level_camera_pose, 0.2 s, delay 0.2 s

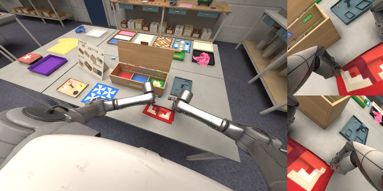R 250 717 370, -10 94 -33, 28 34 90, 0, tips 17 43 134, 25 52 135, 7 53 135, -12 51 132. L 56 717 430, -10 94 -32, -28 -34 -90, 0, tips 16 -39 136, 26 -52 135, 8 -54 137, -11 -52 132. Base. Head 20 54. Camera 743, 0 82 58, 100 0 0
R562679342490594467528534590000t500500500i500500500m500500500r500500500 L514679358490594468472466410000t500500500i500500500m500500500r500500500 B500500500 E500500

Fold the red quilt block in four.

R562679343490594467528534590008t499492499i499514501m500515500r500517501 L514679358490594468472467410008t500503497i499486501m499488498r500482500
